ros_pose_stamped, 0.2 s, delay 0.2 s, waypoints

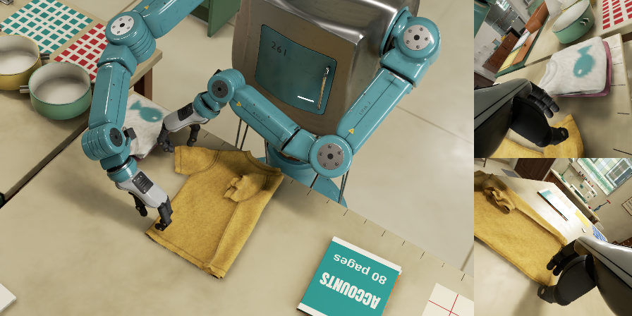R 580 -82 819, 0 5 -100, -1 100 5, 32, tips 15 24 124, 22 70 126, 4 70 125. L 370 -157 821, -4 4 -100, -71 70 5, 31, tips 15 -24 125, 21 -70 126, 4 -70 125. Base. Camera 1328 477 2166, -57 -29 -77, -54 84 9
right_pose: {position: {x: 0.5799, y: -0.0816, z: 0.8188}, orientation: {x: 0.003, y: -1.000, z: -0.027, w: 0.001}}
right_gripper: {position: 0.0315}
right_thumb: {thumb_x: 0.0152, thumb_y: 0.0236, thumb_z: 0.1244}
right_index: {index_x: 0.0215, index_y: 0.0703, index_z: 0.1256}
right_middle: {middle_x: 0.0040, middle_y: 0.0701, middle_z: 0.1250}
left_pose: {position: {x: 0.3700, y: -0.1572, z: 0.8211}, orientation: {x: 0.384, y: -0.923, z: -0.023, w: 0.010}}
left_gripper: {position: 0.0312}
left_thumb: {thumb_x: 0.0151, thumb_y: -0.0238, thumb_z: 0.1246}
left_index: {index_x: 0.0208, index_y: -0.0703, index_z: 0.1256}
left_middle: {middle_x: 0.0041, middle_y: -0.0696, middle_z: 0.1254}
base: {forward: 0.0000, left: 0.0000, turn_left: 0.000}

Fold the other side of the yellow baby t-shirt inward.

right_pose: {position: {x: 0.5799, y: -0.0816, z: 0.7988}, orientation: {x: 0.007, y: -1.000, z: -0.029, w: 0.001}}
right_gripper: {position: 0.0320}
right_thumb: {thumb_x: 0.0155, thumb_y: 0.0233, thumb_z: 0.1248}
right_index: {index_x: 0.0211, index_y: 0.0702, index_z: 0.1260}
right_middle: {middle_x: 0.0041, middle_y: 0.0702, middle_z: 0.1250}
left_pose: {position: {x: 0.3744, y: -0.1567, z: 0.7971}, orientation: {x: 0.383, y: -0.923, z: -0.023, w: 0.012}}
left_gripper: {position: 0.0315}
left_thumb: {thumb_x: 0.0151, thumb_y: -0.0230, thumb_z: 0.1247}
left_index: {index_x: 0.0208, index_y: -0.0704, index_z: 0.1256}
left_middle: {middle_x: 0.0041, middle_y: -0.0696, middle_z: 0.1255}
base: {forward: -0.0004, left: -0.0006, turn_left: 0.000}
